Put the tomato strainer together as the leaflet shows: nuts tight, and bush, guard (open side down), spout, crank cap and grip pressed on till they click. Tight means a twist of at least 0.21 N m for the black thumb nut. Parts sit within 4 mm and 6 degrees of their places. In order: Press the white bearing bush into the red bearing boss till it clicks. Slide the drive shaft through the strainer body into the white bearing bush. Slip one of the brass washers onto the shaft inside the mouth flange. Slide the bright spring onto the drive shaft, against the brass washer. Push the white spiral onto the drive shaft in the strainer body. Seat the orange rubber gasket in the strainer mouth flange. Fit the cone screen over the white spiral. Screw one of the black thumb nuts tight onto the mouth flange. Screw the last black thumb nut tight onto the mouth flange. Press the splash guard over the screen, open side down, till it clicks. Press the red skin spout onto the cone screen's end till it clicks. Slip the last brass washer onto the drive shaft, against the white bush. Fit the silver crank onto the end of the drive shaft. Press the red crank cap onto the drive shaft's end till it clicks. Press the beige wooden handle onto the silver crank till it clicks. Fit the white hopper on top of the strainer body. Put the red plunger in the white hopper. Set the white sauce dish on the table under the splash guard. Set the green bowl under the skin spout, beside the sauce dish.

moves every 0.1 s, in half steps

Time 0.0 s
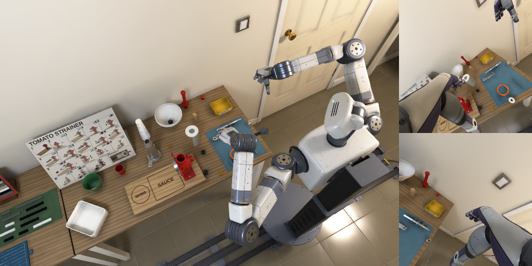C559 R563774482500600500456500590096t515488623i521606624m504606625r487607622l472604602e654726483 L518765392500600500544500410096t515512623i521394624m504394625r487393622l472396602e521757298

hold
R500496500 L500496500
R500486500e500488500 L500488500e500488500
R500474500e500472500 L500474500e500472500
R500460500e500458500 L500460500e502458499
R500450500e500452500 L502448499e498452501
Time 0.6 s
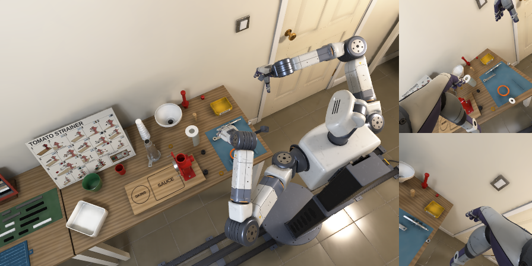C559 R563769482500600500456500590096t515488623i521606624m504606625r487607622l472604602e654721483 L518760392500600500544500410096t515512623i521394624m504394625r487393622l472396602e521753298

R500440500e501448497 L500440500e496448505
R500444500e501450497 L500444500e496450505
R500454500e500454500 L500454500e498454501
R500456500e500456500 L500456500e500454500
R500456500e500456500 L500456500e500454500
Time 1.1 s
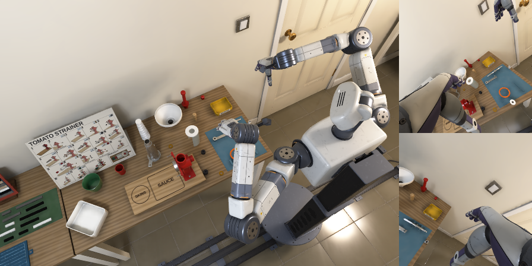C559 R563756482500600500456500590096t515488623i521606624m504606625r487607622l472604602e654709483 L518747392500600500544500410096t515512623i521394624m504394625r487393622l472396602e520741298

R500456500e500456500 L500456500e500456500
R500458500e500456500 L500456500e500456500
R500456500e500456500 L500456500e500456500
R499456498e500456500 L500456500e500456500
R499456498e500456500 L500456500e500456500
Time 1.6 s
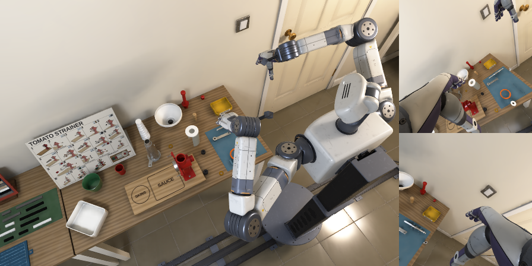C559 R563745482500600500456500590096t515488623i521606624m504606625r487607622l472604602e654698483 L518736392500600500544500410096t515512623i521394624m504394625r487393622l472396602e520730299

R500458500e500456500 L500458500e500456500
R500456500e500456500 L500458500e500456500
R500458500e501456502 L500458500e502456499
R500466500e499458503 L500464500e504458495
R500480500e499470503 L500478500e506470495
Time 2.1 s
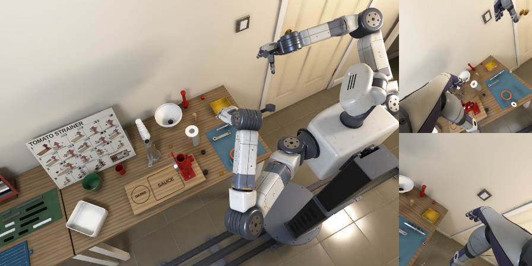C559 R563735482500600500456500590096t515488623i521606624m504606625r487607622l472604602e654687483 L518726392500600500544500410096t515512623i521394624m504394625r487393622l472396602e520719298

hold
hold
hold
hold
hold
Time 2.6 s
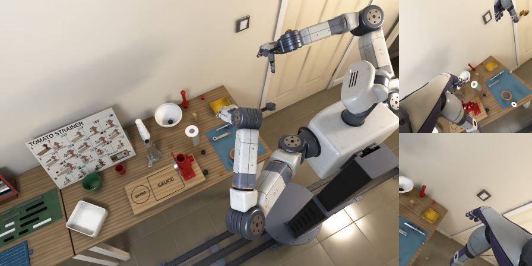C559 R562734482500600500456500590096t515488623i521606624m504606625r487607622l472604602e654686483 L518725392500600500544500410096t515512623i521394624m504394625r487393622l472396602e521717298

hold
R499500498498500501500
R497502495495500503500
R494508485489500506500
R490512476482500509500
R486516464472500512500
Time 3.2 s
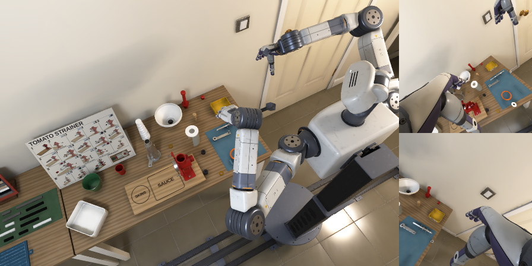C559 R561736478495599491456506590096t515488623i521606624m504606625r487607622l472604602e654687484 L518725392500600500544500410096t515512623i521394624m504394625r487393622l472396602e521717298

R484518456465500516500
R481518447458502519500
R480514439450504521500
R479508430442504523500
R481498424432508526500
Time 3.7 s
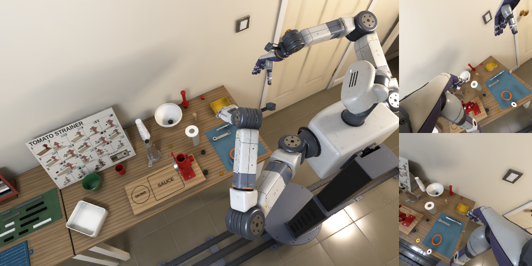C559 R555739462478586453455534583096t515488623i521606624m504606625r487607622l472604602e656698490 L518725392500600500544500410096t515512623i521394624m504394625r487393622l472396602e521717298

R483486423425510525500
R486470424418514524500
R489452431411516524500
R494436440401518522500
R501422459396520520500
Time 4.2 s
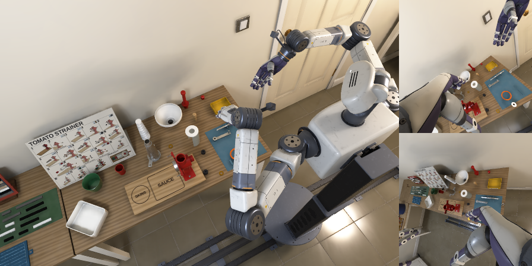C559 R552726443457527414453574547096t515488623i521606624m504606625r487607622l472604602e660716497 L518725392500600500544500410096t515512623i521394624m504394625r487393622l472396602e521717298

R510410481389522517500
R517400507382524511500
R526396536376522508500
R535400568372522505500
R545410596369520504500
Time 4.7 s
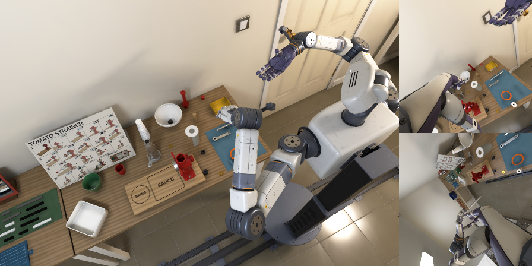C559 R557698451441443443448581472096t515488623i521606624m504606625r487607622l472604602e670739499 L518725392500600500544500410096t515512623i521394624m504394625r487393622l472396602e521717298

R554428623367518503500
R564452645364514503500
R574478665361512502500
R582506672362508504500
R590536674363508505500
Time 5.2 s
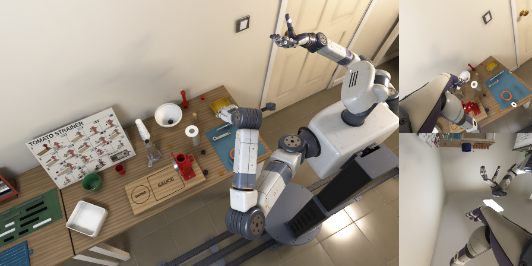C559 R574691492441427535442509419096t515488623i521606624m504606625r487607622l472604602e686762493 L518725392500600500544500410096t515512623i521394624m504394625r487393622l472396602e521717298

R595564667370508509500
R602586654379510510500
R606600639394514512500
R612610625406516510500
R614616608419518508500e570546430
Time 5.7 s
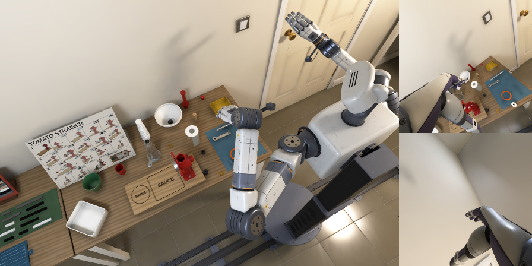C559 R600715529451482585438439451096t515488623i521606624m504606625r487607622l472604602e703779478 L518725392500600500544500410096t515512623i521394624m504394625r487393622l472396602e521717298

R617622591424520505500e568538427
R613622570428520504500e564532429 L500500500
R611620553432520504500e563520429
R607616537436518502500e562512432
R604610523438518503500e558504434
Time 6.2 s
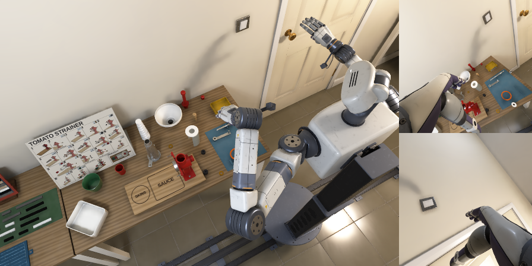C559 R628746543463533587437423502096t515488623i521606624m504606625r487607622l472604602e720785461 L518725392500600500544500410096t515512623i521394624m504394625r487393622l472396602e521717298

R599604509440516502500e556496439
R591594498444514500500e554490443
R582584489450512499500e548484448
R576576481453512500500e545480452
R567566477454510499500e542478458
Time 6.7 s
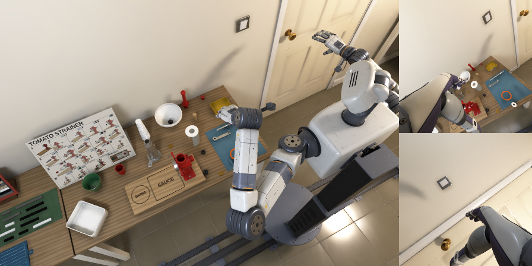C559 R649769541471568568440432542096t515488623i521606624m504606625r487607622l472604602e733782446 L518725392500600500544500410096t515512623i521394624m504394625r487393622l472396602e521717298

R560556473459508499500
R552548471463506499500
R545544470465506498500
R539536471470506498500
R533530472472504499500
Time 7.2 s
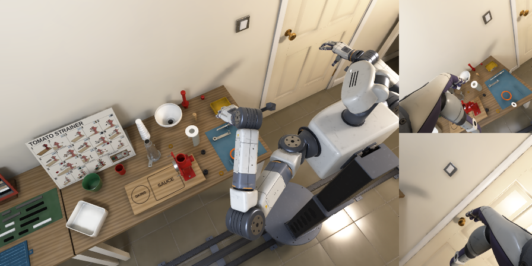C559 R661781533475585546442448563096t515488623i521606624m504606625r487607622l472604602e741776438 L518725392500600500544500410096t515512623i521394624m504394625r487393622l472396602e521717298

R528524472474502498500
R523520475479502498500e519476488
R518516477483502498500e517478489
R515512481486502498500e512482492
R511508486488502499500e508486494
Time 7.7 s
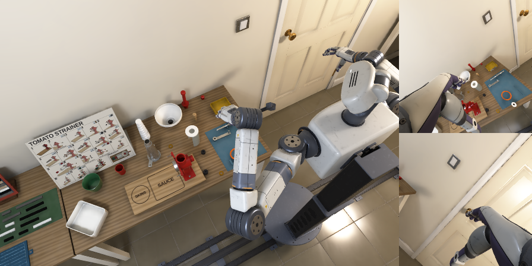C559 R666786526477592532443460572096t515488623i521606624m504606625r487607622l472604602e745771435 L518725392500600500544500410096t515512623i521394624m504394625r487393622l472396602e521717298

R508506489491500500500
hold
R502502499497500499500
hold
hold
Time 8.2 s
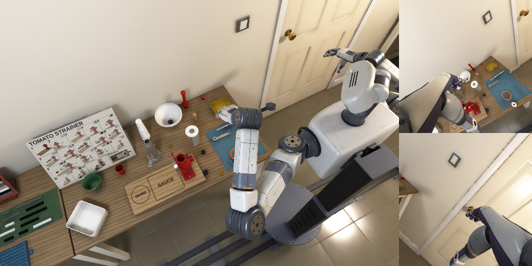C559 R667786525477593529443463573096t515488623i521606624m504606625r487607622l472604602e746770434 L518725392500600500544500410096t515512623i521394624m504394625r487393622l472396602e521717298

hold
hold
B500507496
B500518489
B500531481
R491496496 B499543474
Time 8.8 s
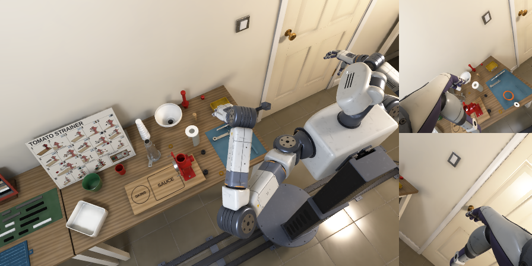C559 R666787520478593530446463575096t515488623i521606624m504606625r487607622l472604602e742770428 L512725393499600500540500408096t515512623i521394624m504394625r487393622l472396602e513717298

B498553468
B497560463
B495563461
B493564460
B491562462
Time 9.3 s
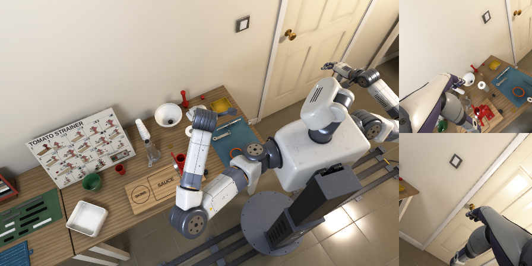C559 R656786498482593533457463582096t515488623i521606624m504606625r487607622l472604602e720770398 L486725393500600500527500404096t515512623i521394624m504394625r487393622l472396602e476717300

B490557464
B490549469
B491541474
B493530481
B495517488
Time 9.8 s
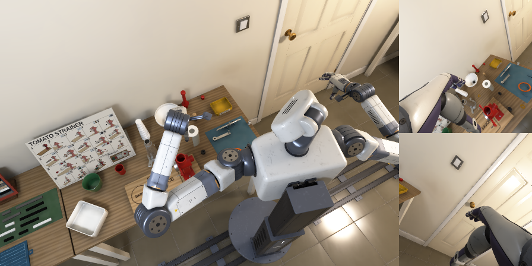C559 R648786481486593535465463586096t515488623i521606624m504606625r487607622l472604602e701770373 L469725392500600500518500402096t515512623i521394624m504394625r487393622l472396602e448717302

hold
hold
hold
hold
hold
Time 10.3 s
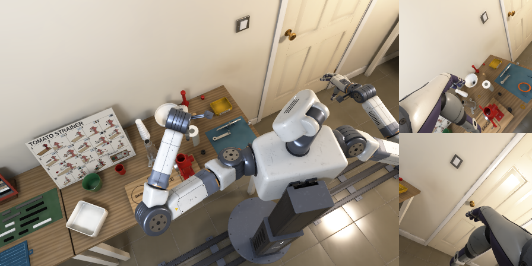C559 R650787481486593534465463586096t515488623i521606624m504606625r487607622l472604602e700770371 L470725393500600500517500402096t515512623i521394624m504394625r487393622l472396602e446717302

hold
hold
hold
hold
hold
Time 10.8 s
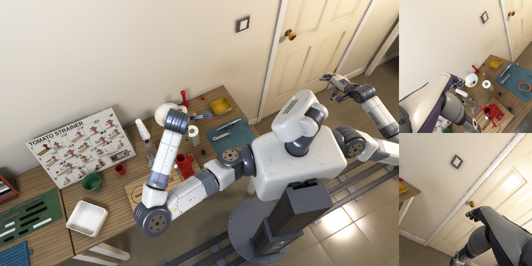C559 R649786480486593535465463586096t515488623i521606624m504606625r487607622l472604602e700770371 L470725393500600500517500402096t515512623i521394624m504394625r487393622l472396602e446717302

hold
R479506490495488496500
R459516481490476494500
R426530466488472495500
R403540456487478497500
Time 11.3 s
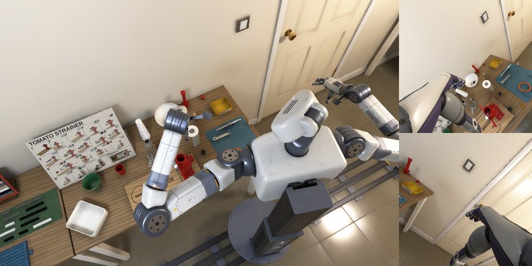C559 R639791475484595527452469582096t515488623i521606624m504606625r487607622l472604602e702766374 L470725393500600500517500402096t515512623i521394624m504394625r487393622l472396602e446717302

R382546446487482497500
R374548439487482497500
R370550436487482497500e476542549
R372550435486480498500e453574549
R373554433484476495500
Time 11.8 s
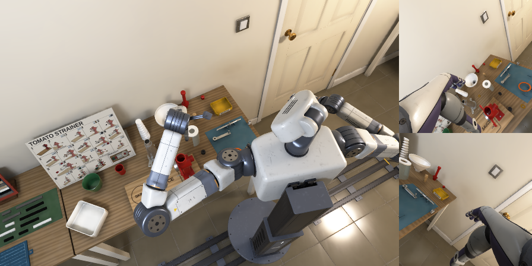C559 R608803460484598513439480577096t515488623i521606624m504606625r487607622l472604602e697773385 L469725393500600500517500402096t515512623i521394624m504394625r487393622l472396602e446717302

R376556429482472491500
R379556423481466485500
R381554417481460481500
R385556413483456480500
R390558408485456481500
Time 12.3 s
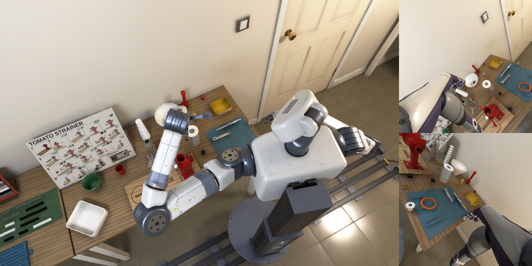C559 R580817440497600495417500556096t515488623i521606624m504606625r487607622l472604602e677793399 L469725393500600500517500402096t515512623i521394624m504394625r487393622l472396602e446717302

R390560408490462485500
R386558410497470490500
R384560411504478498500
R387560416506484503500
R393560420507488505500
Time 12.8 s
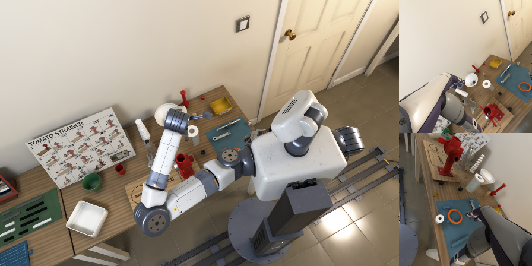C559 R552832419504600496407505536096t515488623i521606624m504606625r487607622l472604602e652807400 L469725393500600500517500402096t515512623i521394624m504394625r487393622l472396602e446717302

R403560426508490507500
R430558444508494507500
R457556461
R484536481
R495514494501500502500
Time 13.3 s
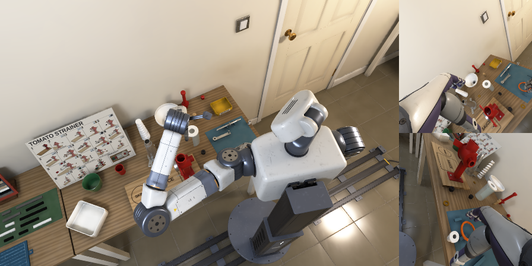C559 R539843408501600500406501533096t515488623i521606624m504606625r487607622l472604602e642813391 L469725393500600500517500402096t515512623i521394624m504394625r487393622l472396602e446717302

hold
hold
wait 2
Ri501500500r500492501l500498501
Ri502500500m501500500r500462496l502480507
Ri502500500m502500500r502437471l505449498
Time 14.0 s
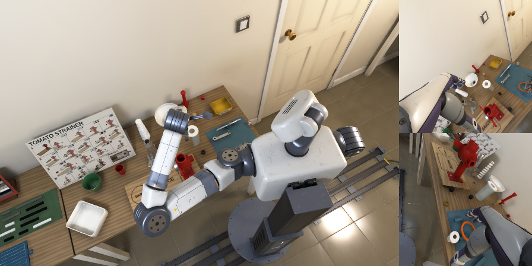C559 R539844408500600500406500533096t515488623i522605624m504606625r487592623l472598605e642813390 L469725393500600500517500402096t515512623i521394624m504394625r487393622l472396602e446717302

Rr502448450l507439471
Rr502475452l505460452
Rr501496474l502487463
Rl500501485
Rl501500498
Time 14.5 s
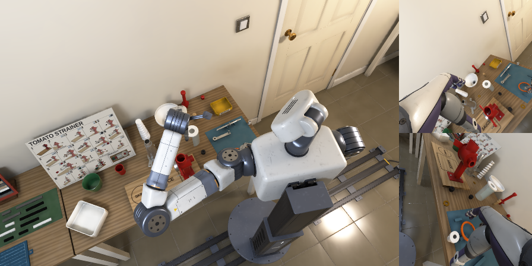C559 R539843408500600500406500533096t515488623i523606624m506606625r490540568l478539563e642813390 L469725393500600500517500402096t515512623i521394624m504394625r487393622l472396602e446717302

R503512501t500511501i500486501m500488500r500500499l500500497
R504530500t500512501r500500499l500500497
R504544498t500514501i501487500m500488500
R501548497t500512500i501489500m500488500
R499542498499500503500t500512500i500495500m500488500
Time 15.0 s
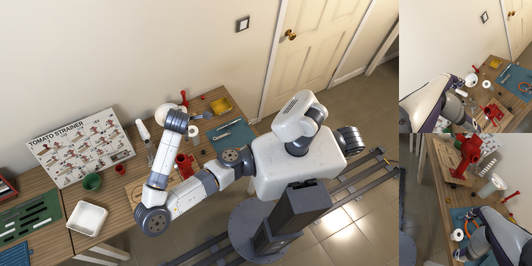C559 R539851408500600500405500533070t515504625i524588625m506591625r490540566l478539560e643813389 L469725393500600500517500402096t515512623i521394624m504394625r487393622l472396602e446717302

R499534498t500505500i500495500m500495500
R500522500t500504500i500496500m500495500
R500512500i500498500m500498500r500500499
Rt500510499i499495500m500495499r500500498l501501498
R500502500t500503500i500498500m500498500r500500499l501500500
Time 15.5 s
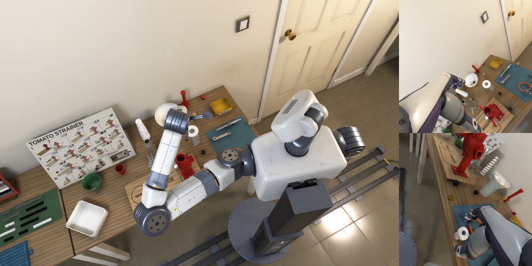C559 R539856408499600500405499533053t515513624i524582625m506581625r490540565l479539559e644813388 L469725393500600500517500402096t515512623i521394624m504394625r487393622l472396602e446717302

Rt500499500i500499500m501500500r500500501
Rt500508500i500490500m501490500
Rt500511500i500488500m500488500
Rt500511500i500488500m500488500
Rt500510500i500487500m500488500
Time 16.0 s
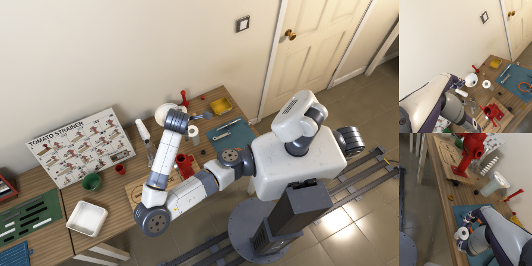C559 R539856408499600500405499533029t515524624i524569626m506569625r490540566l479539560e644813388 L469725393500600500517500402096t515512623i521394624m504394625r487393622l472396602e446717302

Rt500510500i500489500m500488500
Rt500503499i500499499m500499499r500500499
Rt501513496i499498498m499498497r500500497l500500498
Rt502522493i498494497m499495496l500500497
Ri498491497m499492496r500500497
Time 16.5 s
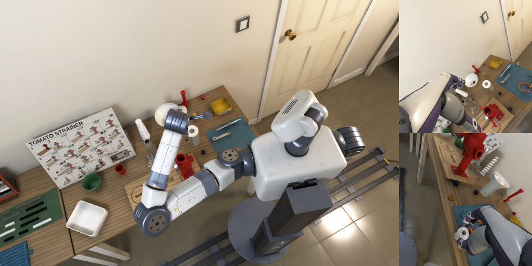C559 R539856408499600500406499533025t515527624i524566626m506567625r490540564l479539558e644813388 L469725393500600500517500402096t515512623i521394624m504394625r487393622l472396602e446717302

Rt502520494i498487496m500488496r500500497l501501497
Rr500500497
Rr500500497l501501498
Rr500500497l500500498
R500496500
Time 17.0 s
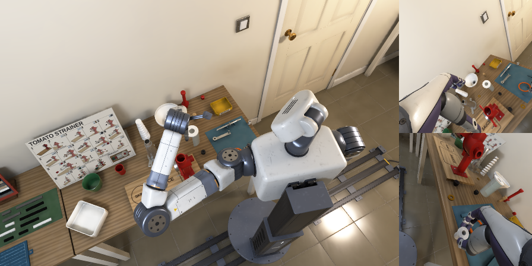C559 R539856408499600500406499533024t516527624i524566625m506566625r490540560l479540554e644813388 L469725393500600500517500402096t515512623i521394624m504394625r487393622l472396602e446717302

R498474501494502505500t501521494r500501497l500500498
R497452504486508516500
R497454508474516532500
R497474511462522544500r499501499l500501499
R494490514452526552500
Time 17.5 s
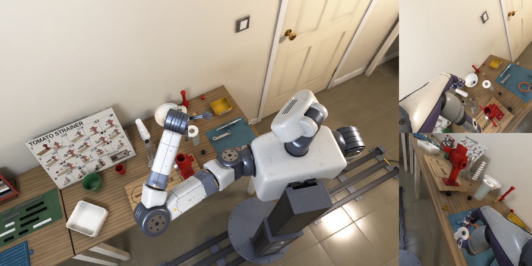C559 R538848408480597485410488542024t516526624i524565625m506566625r490541557l479540552e649812387 L469725393500600500517500402096t515512623i521394624m504394625r487393622l472396602e446717302

R493498517451528553500
R491500518448528547500i499489497r500502499l500501499
R489500517448524543500
R485498519449520536500
R483498520451518527500
